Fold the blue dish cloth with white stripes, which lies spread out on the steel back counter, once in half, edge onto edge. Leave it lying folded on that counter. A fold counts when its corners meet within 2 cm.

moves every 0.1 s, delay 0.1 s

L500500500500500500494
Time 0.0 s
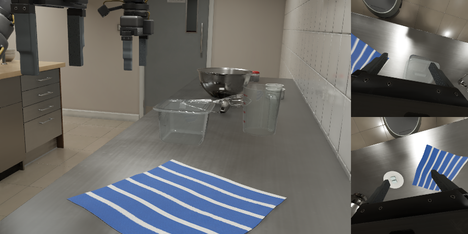C513 R455519382500600500523500597110e388445349 L470530502500600500523500597110e409457519

L501503496500503500500
L504508490500507500485
L507513484500511500500
L510517479500515500491
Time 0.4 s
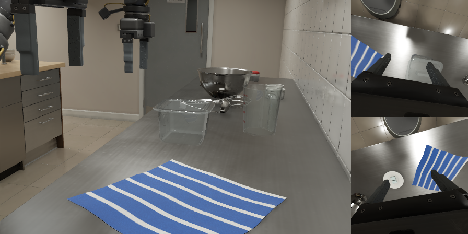C513 R455518382500600500523500597110e389445349 L472533499500600500529500596095e410458518

L511520476500517500500
L511521475500518500490e522510497
L511520475500518500500e523512497
L511520476499518500491e522512495
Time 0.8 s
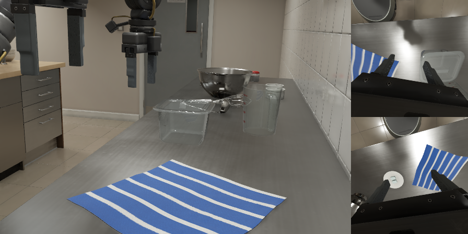C513 R455519382500600500523500597110e389445349 L477542488500600501555500583076e420462515

L511521476499519500500e522511493
L511521475500518499490e524514494
L511520475500518499500e524515492
L511520476500518500490e524516492
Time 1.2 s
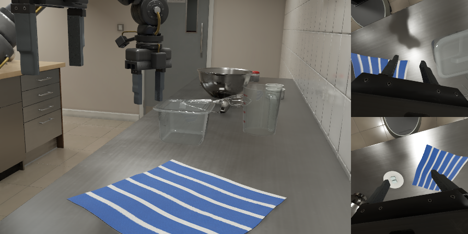C513 R455519382500600500523500597110e389445349 L481550478500600501574500568057e428465513

L511519478499518500500e522514490
L510520478499518500493e520513489
L509520478500518500500e520513487
L509521478500518499500e521516488
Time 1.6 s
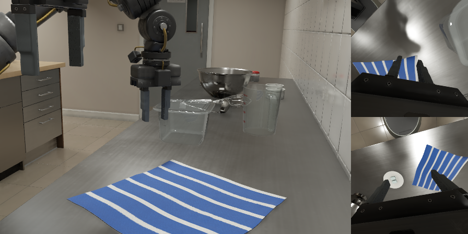C513 R455519382500600500523500597110e389445349 L486559469500600500589500545040e438472508

L511525475500518499500e523519486
L513531472500518500500
L513533472500518500500e525521478
L511530475499516500500e524528485
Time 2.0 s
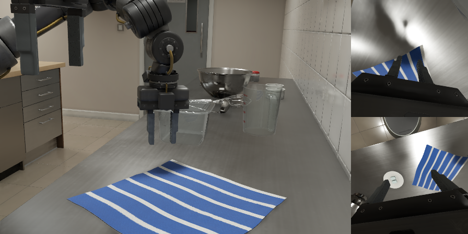C513 R455519382500600500523500597110e389445349 L491573456500600501599500516040e451481498

L508524481499513500500e520530492
L506518487500510499500e515526495
L503511493500506499500e509517498
L501504497
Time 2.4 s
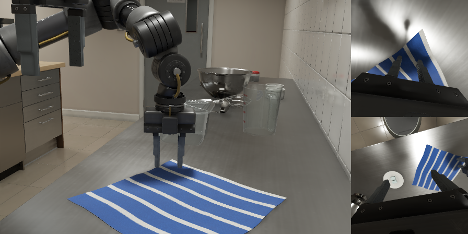C513 R455519382500600500523500597110e388445349 L494581450500600500600500501040e457492496

hold
hold
hold
L500501500
L500502500
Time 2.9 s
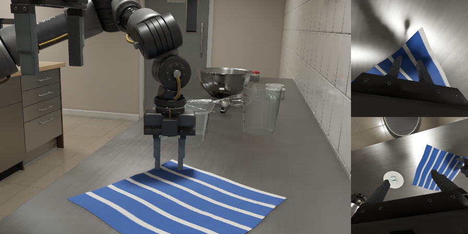C513 R455519382500600500523500597110e389445349 L494581450500600500600500501040e457492496

L500504500
L500505500
L500505500
L499506500
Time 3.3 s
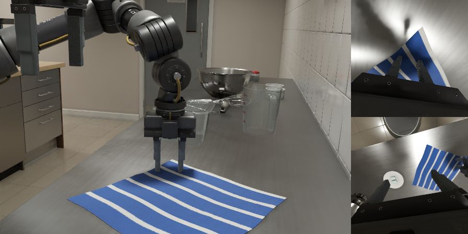C513 R455519382500600500523500597110e389445349 L494583450500600500600500501040e458493496

L499506500
L500500500
hold
hold
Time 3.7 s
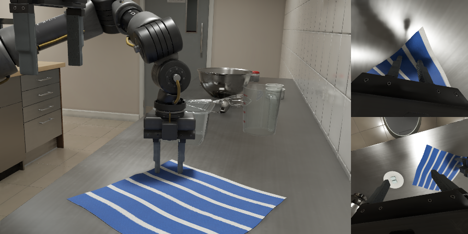C513 R454518382500600500523500597110e389445349 L494583450500600500600500501040e458493495

hold
hold
hold
R502504502500505500496 L500501500
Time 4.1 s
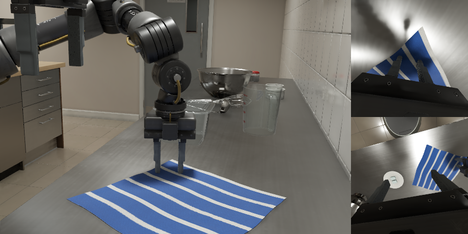C513 R455519382500600500523500597110e389445349 L494583450500600500600500501040e458493495

R503508505501510500488 L498502501
R505512507501513501500 L492502504500497500500
R506514508501516501492 L484502508500494500500
R507515510501518500500 L475502514500491500500
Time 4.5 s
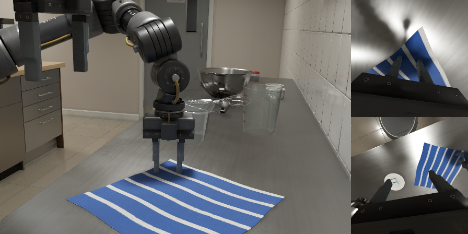C513 R456521383499600501535499594098e392447349 L493583450500600500600500503040e457493497

R506516510501519500492 L467502519500489500500e486494526
R506516510501519500500 L461502521500487500500e483493529
R506515510501518501493 L461502520500487500500
R507516509501518501500 L467502518500490501500
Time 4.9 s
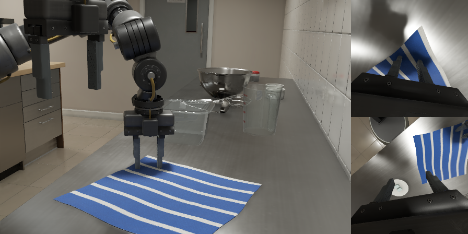C513 R459529388499600503562498579077e400452349 L478583458501600500598499520040e450491510

R508516509501519500492 L476500514500493501500
R508516509501519500500 L488486508500495500500
R506515509502518500493 L500472502500499500500e486476499
R505515508502518500500 L510473498500507500500
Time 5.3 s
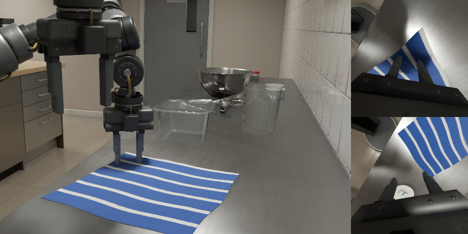C513 R462535391499600504579498561068e404455349 L470581463500600500596500529040e446490515

R505515507501519500492 L517484496501513500500
R507516508501519501500 L521493497501517500500
R507516509501518501492 L523498498500518500500
R506515508501518500500 L524500498500519500500
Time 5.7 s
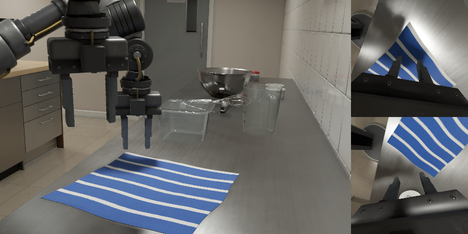C513 R465543395500600506594498534046e412462349 L477573462500600500600500510040e445483510

R504515507501519500495 L524500497500519500500
R505517507502519500500 L523499496500519500500
R507521508502518500500 L522501497500518500500
R508527510501518501500 L524503498500518499500
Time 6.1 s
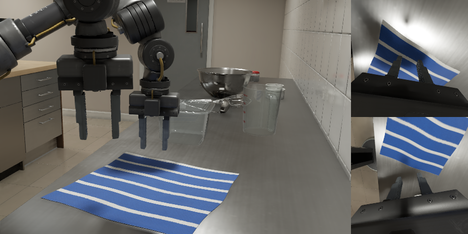C513 R467550399502600508600498506040e417468349 L488573460500600500598500481040e449482503

R508532512501518501500 L526504498500518499500
R508534511501519500500 L522506498500515500500
R507533509501519500500 L515507498500511500500e509509492
R506531507501517500500 L508505498
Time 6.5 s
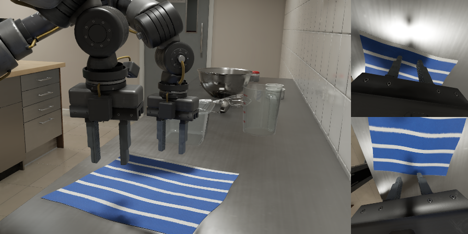C513 R470562403503600509598499482040e423476351 L497575460500600500592500461040e452483498

R505529507501516500500 L503502499500502499500
R503523506501513500500
R502516504501509500500 L499499500500500500500
R501507501
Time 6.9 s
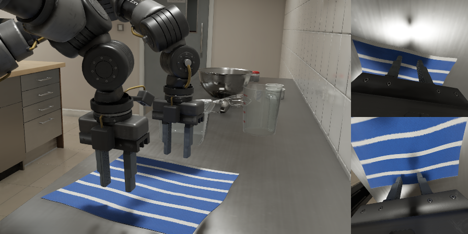C513 R472574406504599509591500459040e429485353 L499576459500600500590500456040e453485497

R500502500500501500500
hold
hold
R500506500 L499506503
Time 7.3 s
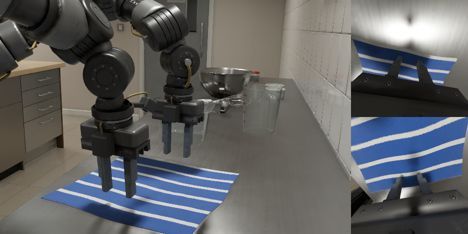C513 R472576406504599509590500456040e429487353 L499576459500600500590500456040e453485497

R500511501500499500500 L498512505500499500500
R500514502 L499514505
R500513502 L500513503500499500500
R499511501 L499511501
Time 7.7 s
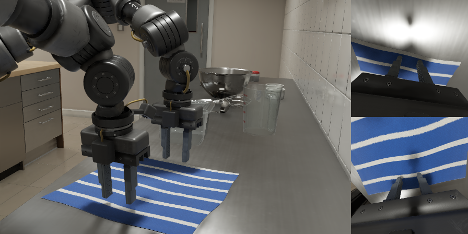C513 R473580407504599509590500457040e431490354 L498581461500600500590500457040e454488499

R499508500 L499508500
R500505499 L500505499
R500504500500500500490 L500504499500500500490
R500504499500500500490 L500504499500500500490
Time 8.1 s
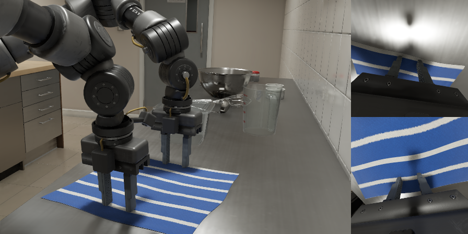C513 R472583407504599510590500457040e432491354 L498583461500600500590500457040e455489499

R500504499500500500490 L500504499500500500490
R500504498500500500490 L499504498
R500504498500500501490 L500504498499500501490
R500504498500500501490 L500504498499500501490
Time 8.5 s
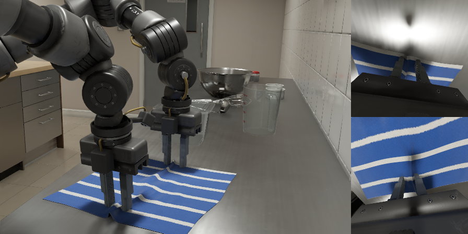C513 R472583407505599510590500457021e432491353 L498583461501600500590500457023e455489499

R500504498500500500490 L500504499500500500490
L500504499
R499504498499499501495 L500505499500500500495
R499504497499499501495 L500505498500500501495
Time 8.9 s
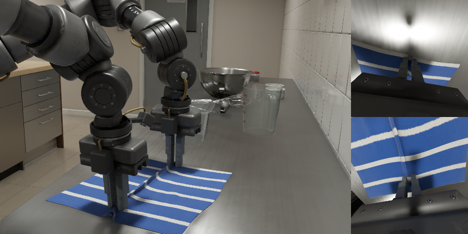C513 R472583406505599510590500457010e432491353 L498583460501600500590499457011e455489499

hold
hold
hold
R502497497499500499500 L501497499499500499500
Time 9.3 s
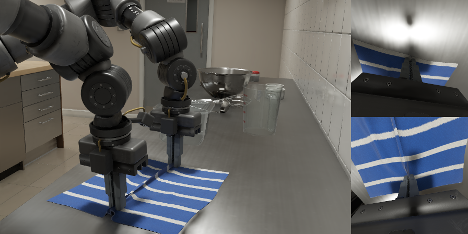C513 R472583406505599510591500457003e432491352 L498583460500600500590500457004e455489498

R505488496499499497500 L503488499498499497500
R509475495498497495500 L506475499498497495500
R511465495497496494500 L507465498498496493500
R514459493497495492500 L509459496497495492500
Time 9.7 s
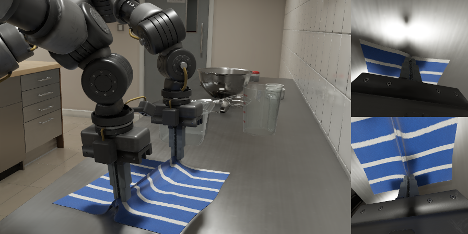C513 R475576405510599508592494460003e430487352 L500576459505600498591494460004e453486500

R519458491497495491500 L511458496497495491500e487484507
R524459489496495491500 L514460495497495491500e488486504
R527462488496495492500 L516462493497495491500e490486500
R527466487496495492500 L516465493497495492500
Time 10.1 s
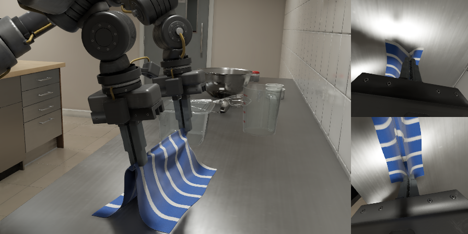C513 R485556400523597504593479469003e422475355 L505557457520598493592479468004e446477502

R526470487497496492500 L515470493497495492500
R520478489498497494500 L512479494498496494500
R514485492498498496500 L508485496499498496500
R508492496 L505492498500499498500
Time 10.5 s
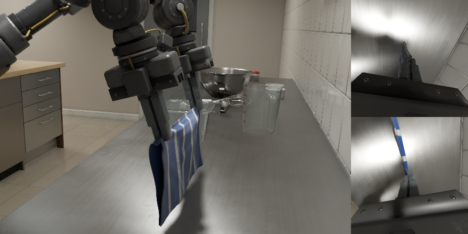C513 R493547396531595503592471474003e420473356 L510547454528595491592470474004e444474501

hold
R500501499
hold
R499501499500500500500
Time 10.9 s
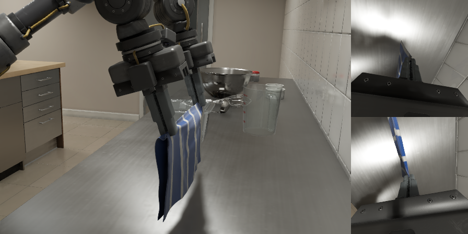C513 R495545396532595502592469475003e420472357 L511545454530595491592469475004e444473501

R499501499
hold
R496505500499500499500 L496505502500500499500
R491512502499500498500 L491512503500500498500
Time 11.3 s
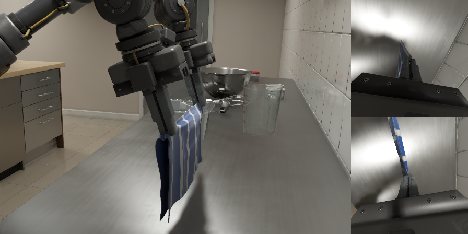C513 R494546396533594502592469475003e419472356 L511546454530595491591468475004e443473502

R484520504499500497500 L484520506500500497500
R479527505499500496500 L479527507499500496500
R475531506499501495500 L475531507499500495500
R473532507498501495500 L473532508499500495500
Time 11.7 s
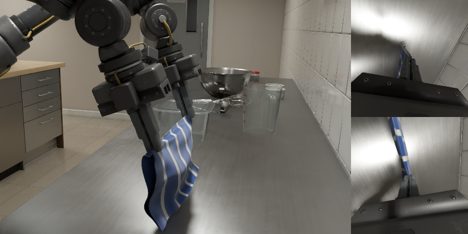C513 R488554398538593501590464476003e420472353 L504554456535593490590464475004e442476508

R471532507498500495500 L472533509498500494500e495520527
R470532507498500495500 L471532509498500494500e496521525
R469532508498500494500 L470532509499500495500e497520522
R469531508498500494500 L469530509499500494500
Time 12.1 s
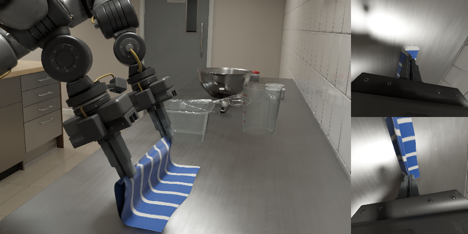C513 R477567401545589498587456476003e421473354 L493567459543589488586455476004e440484519

R468528508499500495500e506513515 L468528510499500495500
R467524508499501497500e511519509 L467524510
R470519508e511519507 L470519509500500499500
R476513506e507514507 L477513507
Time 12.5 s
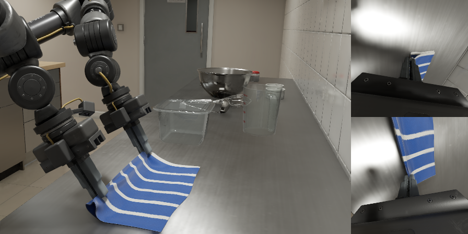C513 R464578405551586497583450477003e423478359 L480578463548587486583450477004e438490526

R483507503e505509504 L484508504
R492503501 L492504502
hold
hold
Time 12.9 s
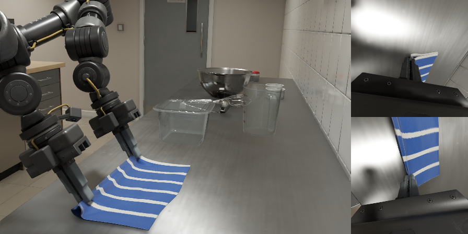C513 R458580406551586497583450477003e426482361 L474580464549586486583449477004e438492528

hold
hold
R498500500501500502506 L498501502501500502505
R497501500501500505511 L497501502502500505510
R495501500503500510500 L496502502503500510500
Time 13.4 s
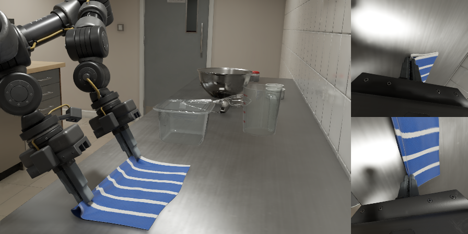C513 R458580406550587497584451477003e426483360 L474580464548587486584450477004e438492528

R494501502504500514509 L494502501504500514503
R492501502505500515500 L491501501505500516500
R488501503505500515500 L488500502505500515500
R486500504504500515500 L485500504504500515500
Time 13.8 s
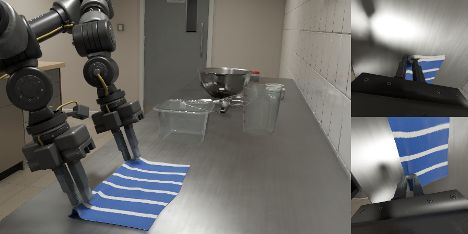C513 R456581407534594501591468475016e428484353 L472581465531595491591468475016e439488524

R484498505503499514500 L484498505503500513500
R488490504502500508500 L488490504502500508500
R494481502501500503521 L494480501501500503521
R502471499501500501500 L501471499501500501500e490487500
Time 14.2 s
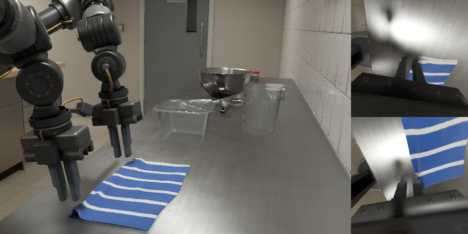C513 R450579408516598506595486474016e429485348 L466580467514599496595485474016e438485522

R508465497501500501540 L508465497501500502540
R516463494500500502535 L516464495501500503534
R521465493500500503540 L522465493500500502540
R522467494501500503533 L522467494500500502533
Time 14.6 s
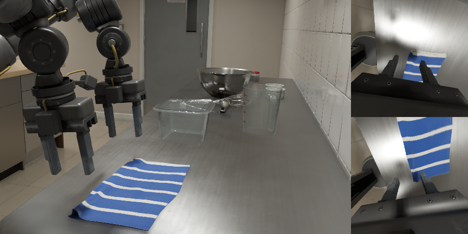C513 R453565407514599507596488474063e425478346 L469565466511599497596488474064e434478520

R520470495501500502532 L520469495501500502532
R515476496 L515476496501500502500
R511483497500500501500 L511483496
R506491498 L506491498
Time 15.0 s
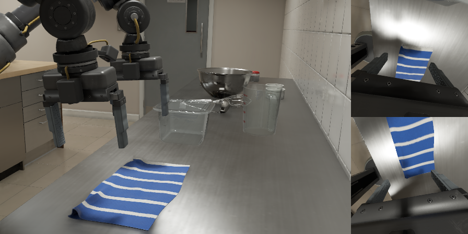C513 R461553405511599508596491474110e422473346 L478553463508600498596492474110e434471513

hold
hold
hold
hold
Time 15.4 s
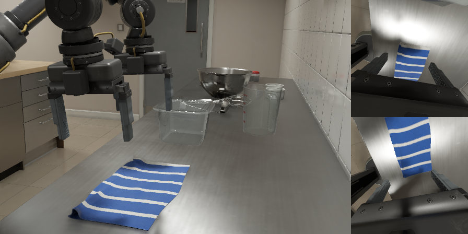C513 R463550405510599508596492474110e421472346 L479550463508600498596492474110e434470512

hold
hold
hold
hold
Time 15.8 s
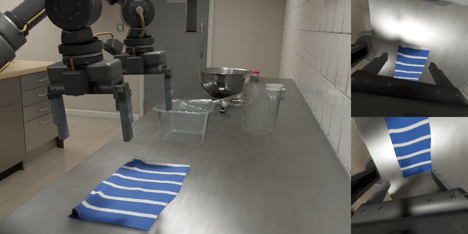C513 R463550404510599508596492474110e421472346 L479551463508600498596492474110e434470512

hold
hold
hold
hold
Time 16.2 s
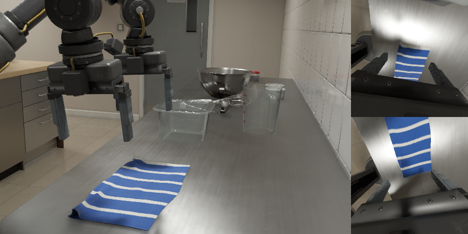C513 R463550404510599508596492474110e421472346 L479551463508600498596492474110e434470512

done
